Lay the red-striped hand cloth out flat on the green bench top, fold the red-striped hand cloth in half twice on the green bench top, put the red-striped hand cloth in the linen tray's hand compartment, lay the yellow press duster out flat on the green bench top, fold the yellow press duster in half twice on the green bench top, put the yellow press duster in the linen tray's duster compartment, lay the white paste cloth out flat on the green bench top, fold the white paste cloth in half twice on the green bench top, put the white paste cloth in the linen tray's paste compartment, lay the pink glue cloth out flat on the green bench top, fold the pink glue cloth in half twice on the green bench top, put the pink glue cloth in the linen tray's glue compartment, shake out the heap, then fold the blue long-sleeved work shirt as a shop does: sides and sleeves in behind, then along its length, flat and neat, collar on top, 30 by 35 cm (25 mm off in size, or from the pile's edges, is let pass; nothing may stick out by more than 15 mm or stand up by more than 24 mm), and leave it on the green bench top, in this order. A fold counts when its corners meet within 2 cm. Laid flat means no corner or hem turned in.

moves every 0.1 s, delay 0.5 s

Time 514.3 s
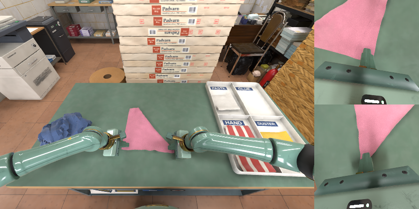C548 R519655315457587525501473596000e607587277 L467657322543587525498529404000e390587262 E500548

hold
R502502496 L501500496
R503502493 L502500493
R503502491 L502500491
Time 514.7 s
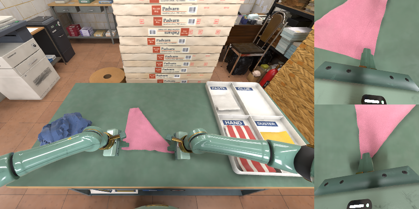C548 R519657315457587525501473596000e607588276 L467657322543587526498529404000e390587262 E500548

R503502490 L502500490
R505501488 L502500488499500500500
R507501486 L504500486
R507501485 L505500483
R507501485 L506500482499500500500
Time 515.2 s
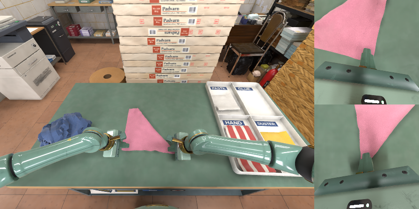C548 R520657313457587525501473596000e608588275 L468657320543587526498529404000e390587261 E500548

R506501484 L506500483
R506501484 L506500484
R507501484 L506500484499501500500
R506501485 L506501484
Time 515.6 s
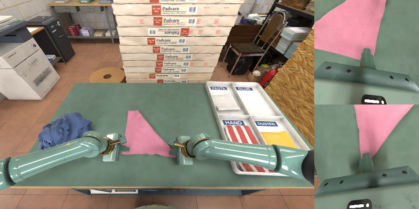C548 R521657309457587525501473596000e610588273 L469657316543587525498529404000e389588259 E500548

R506502485 L506501484499500500500
R507502486 L506501483
R507502485 L506501483499500500500
R507502484 L505502483
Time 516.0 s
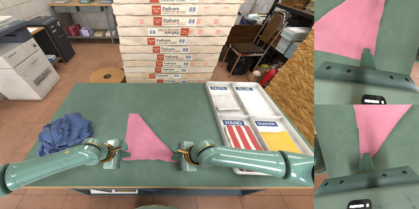C548 R524657303457587525501473596000e613588269 L471657308543587524498528404000e389589256 E500548

R506502484 L505502483499500500500
R507502484 L505502483
R507502484 L506502483498500500500
R506502484 L506501484
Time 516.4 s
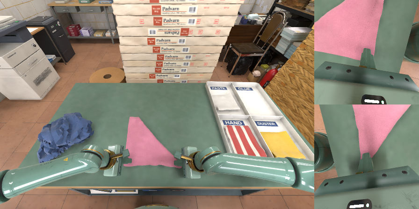C548 R526657297457587525501473596000e616588265 L474657302543587523498527404000e389590253 E500548

R505502486 L505501485
R503502488 L503501488
R503502489 L502501489
R503502490 L501501490
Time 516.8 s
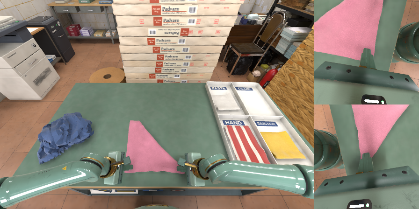C548 R529657291457587525501473596000e619588261 L476657295543587522498526403000e389591250 E500548

R502502493 L501501493
hold
hold
hold
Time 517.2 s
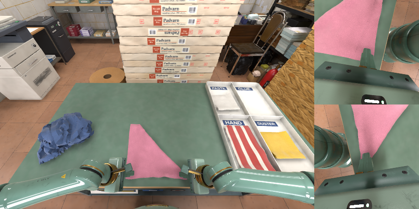C548 R530657286457587525501473596000e621587257 L478657289543588521498525403000e389593248 E500548

R501495500499500500514 L499494502500500500514
R502488502499500500515 L499487503500500500515
R502483504 L499482504
R502484502501500500515 L499483503501500500515
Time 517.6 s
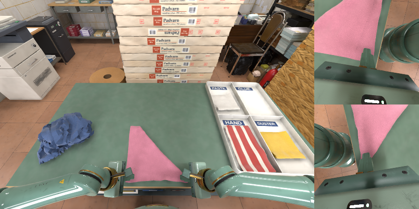C548 R531657283457587525501473596000e622587256 L478657286543588521498525403000e389593246 E500548

R502488496506500500500 L498488497506501499500
R501492490511499501515 L498493489511501498515
R501494486514499502500 L498495483513501498500
R501494485515499503515 L498495482514501498515
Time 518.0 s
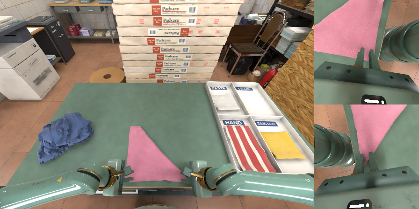C548 R532654284457587524501474596015e623586256 L478654287543588521498525403015e388592247 E500548

R501493486514499503500e505499477 L498495484514501498500
R501495487514499502510 L498496486515501498510
R499504491514499502500 L499504491515501497500
R498514495515499502510 L499514495514501498510
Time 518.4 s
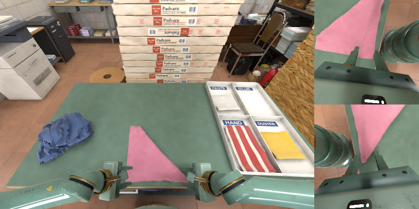C548 R532649281456584533501463593045e625585253 L477649284545584530497535406045e385590244 E500548

R497518498515499502500 L499518498514501498500
R497517498513499502500 L500518498514501498500e507507482
R498510498508499501500 L500511497509501499500
R500504499
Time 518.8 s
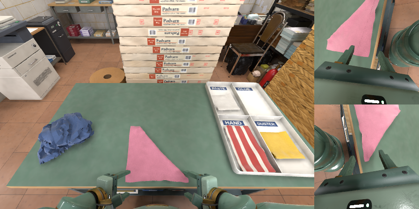C548 R533648276453573549501445583070e627586243 L476647278548575546497554416070e383589232 E500548

hold
hold
hold
hold
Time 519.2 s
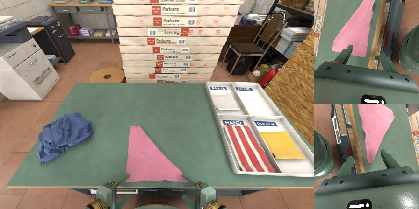C548 R531655274450561561502430571080e625590235 L476655277551563559498569428080e385591224 E500548

R499504501500500500493 L500505502
R498508502500500500485 L500511503
R498510502 L500514504
R498510502 L500513504
R499510501 L500512503
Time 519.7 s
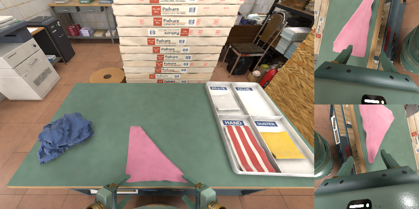C548 R532656274450560562501429571080e624591235 L476655276551562559497570429080e385591223 E500548

R499510501 L500511502
R500511501 L500510502
R500510501500500500497 L500509501500500500492
R501506497500500500507 L499505498
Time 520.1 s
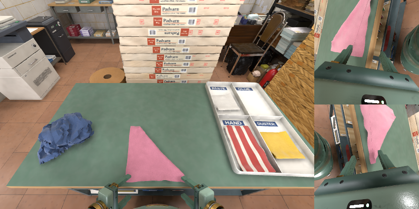C548 R531659275450560562502429571065e623593235 L476659278551562559498570429080e388594223 E500548

R502501494500500500504e501499500 L499500494500500500486
R502501491 L499500490
R502500492499500500490 L500500489498500500492
R502501491499500500496 L500499490
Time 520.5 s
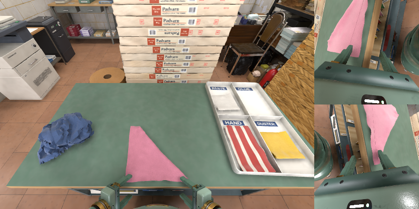C548 R530663276450560562502429570065e621595235 L476663279551562559498570429080e389595223 E500548

R503502491 L500500489498500501492
R502501491499500499496 L500500490
R502499492 L499500490
R501496495 L499496493
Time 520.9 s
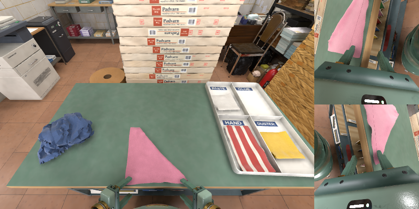C548 R531663274449559563502428569053e621594234 L476663277551561560498571430060e389595220 E500548

R501493500 L500493497
R500494507 L500494504
R500496512 L500496511
R500497515 L500497514
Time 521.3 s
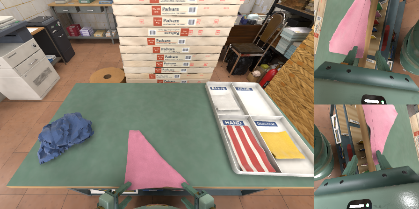C548 R531663270450559563502428569053e622594232 L476662273551562560498571429053e389594218 E500548

R500498514 L501497514
R500499509 L501499508
hold
hold
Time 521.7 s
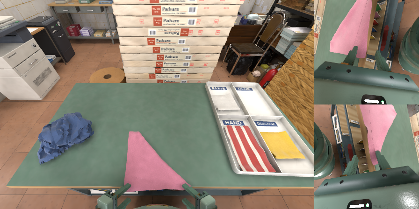C548 R532661271450560562501429570052e623593233 L476660273551563559497570428052e388593220 E500548

hold
hold
hold
L499500501
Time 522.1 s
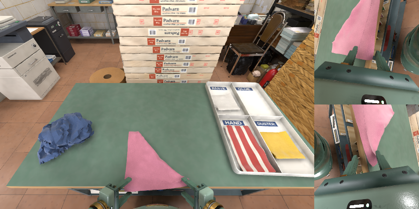C548 R532661276450560562501429570052e623593235 L476659278551563559497570428052e388594222 E500548

R500501500
hold
R500500500
hold
R500499499500500500504
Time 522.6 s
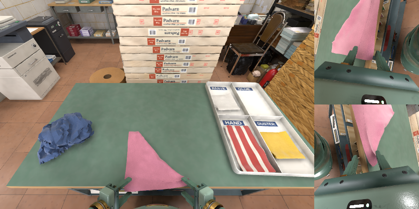C548 R532661276450560562501429570052e623593235 L476659278551563559497570428052e388594222 E500548

R496499497
R492499494
R490499493
R491499493
R495501496
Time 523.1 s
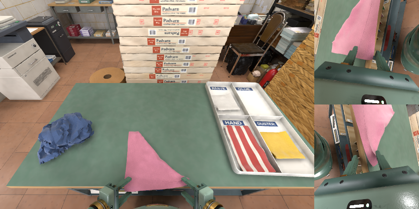C548 R532661276450560562501429570056e623593235 L476659278551563559497570428052e388594222 E500548

R498504499
R499506500
R499506500
R500507500
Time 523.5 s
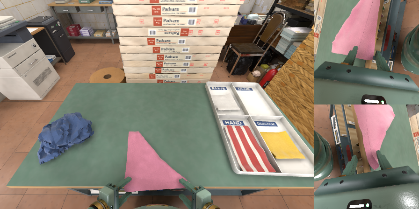C548 R529660274450560562501429570056e621595234 L476659278551563559497570428052e388594222 E500548

R500506500500500500503
R500503498
R500502495499500500493e501499502
R501501494
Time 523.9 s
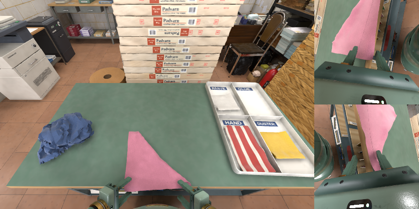C548 R527662273450560562501429570056e620596233 L476659278551563559497570428052e388594222 E500548

R502502492
R502502492
R501502492
R501499494
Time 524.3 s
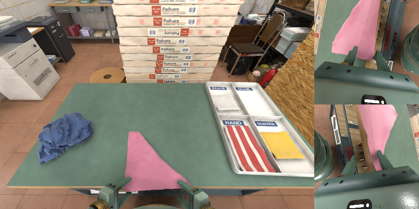C548 R527664273450559563502428569056e619597233 L476660278551563559497570428052e388594222 E500548

R501496495499500500505
R500493497499500500503
R500492498
R500493503
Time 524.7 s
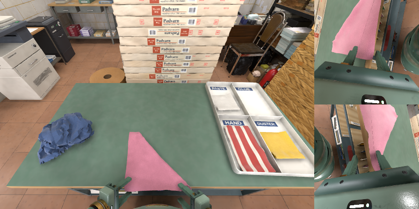C548 R528663270450560563502428570053e619596232 L476660278551563559497570428052e388594222 E500548

R500494508
R500494511
R501494510
R501496506500500500505
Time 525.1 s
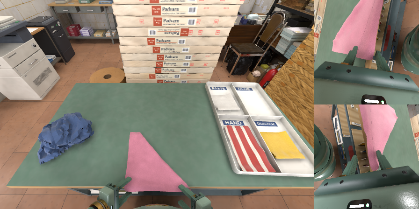C548 R528661269450560562502429570056e620596232 L476660278551563559497570428052e388594222 E500548

hold
R500500500500500500497
hold
hold
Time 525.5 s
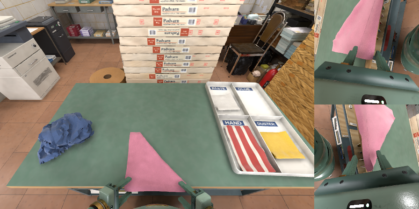C548 R528659272450560562502429571056e621595233 L476660278551563559497570428052e388594222 E500548

R500500500501500500507
hold
R500500500500500500500
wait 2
R500500503
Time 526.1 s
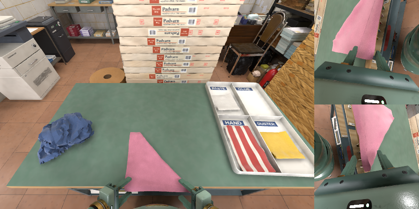C548 R528658273450560562501429571059e621594234 L476660278551563559497570428052e388594222 E500548

R500502506
R499503508
R499502506500500500491 L500500499500500500494
L500498498
R500498498500500500491 L500495496500500500494
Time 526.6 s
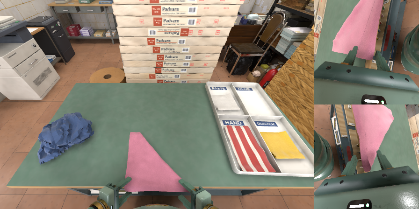C548 R528658273450560562501429570058e621594234 L476660278551563559497570428052e388594222 E500548

R500496497 L500493495
R500496496500500500491 L500494495500500500491
R500497497 L500495498
R500498497500500500491 L500496500500500500492
